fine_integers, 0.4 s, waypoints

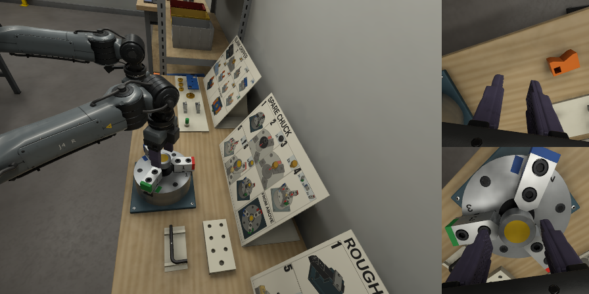R 368 25 156, 0 0 -100, 46 89 0, 60. L 276 279 143, 0 0 -100, 43 90 0, 30. Base. Camera 404 -433 663, 20 68 -70, 98 -13 15
36764,2521,15556,-7392,-30521,34,6033,27609,27870,14270,6960,30594,56,3040,0,0,0

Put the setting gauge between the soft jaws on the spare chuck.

34513,-12484,18326,-7399,-30527,19,6033,27605,27854,14269,6961,30595,56,3040,6,15,3
